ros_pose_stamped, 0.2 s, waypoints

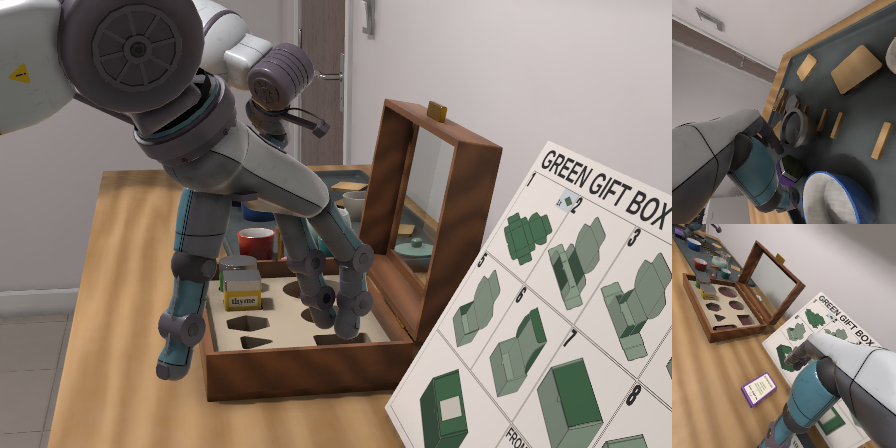R 647 -565 165, 0 0 -100, 85 53 0, 119, tips 21 -14 152, 30 130 154, 6 130 155. L 724 464 47, -47 18 -86, -35 -94 0, 40, tips 21 -17 153, 21 -100 154, 9 -54 93. Base. Camera 582 -1235 423, 17 95 -26, 98 -17 1
right_pose: {position: {x: 0.6472, y: -0.5647, z: 0.1646}, orientation: {x: -0.485, y: -0.874, z: 0.002, w: 0.001}}
right_gripper: {position: 0.1190}
right_thumb: {thumb_x: 0.0213, thumb_y: -0.0135, thumb_z: 0.1519}
right_index: {index_x: 0.0299, index_y: 0.1296, index_z: 0.1536}
right_middle: {middle_x: 0.0058, middle_y: 0.1303, middle_z: 0.1545}
left_pose: {position: {x: 0.7243, y: 0.4642, z: 0.0467}, orientation: {x: -0.951, y: 0.169, z: 0.256, w: 0.048}}
left_gripper: {position: 0.0398}
left_thumb: {thumb_x: 0.0211, thumb_y: -0.0167, thumb_z: 0.1534}
left_index: {index_x: 0.0211, index_y: -0.0996, index_z: 0.1544}
left_middle: {middle_x: 0.0088, middle_y: -0.0543, middle_z: 0.0932}
base: {forward: 0.0000, left: 0.0000, turn_left: 0.000}

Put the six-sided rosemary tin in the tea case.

right_thumb: {thumb_x: 0.0213, thumb_y: -0.0134, thumb_z: 0.1520}
right_index: {index_x: 0.0300, index_y: 0.1295, index_z: 0.1536}
right_middle: {middle_x: 0.0057, middle_y: 0.1302, middle_z: 0.1545}
left_pose: {position: {x: 0.7211, y: 0.4656, z: 0.0416}, orientation: {x: -0.951, y: 0.170, z: 0.253, w: 0.045}}
left_gripper: {position: 0.0400}
left_thumb: {thumb_x: 0.0209, thumb_y: -0.0172, thumb_z: 0.1533}
left_index: {index_x: 0.0211, index_y: -0.0991, index_z: 0.1544}
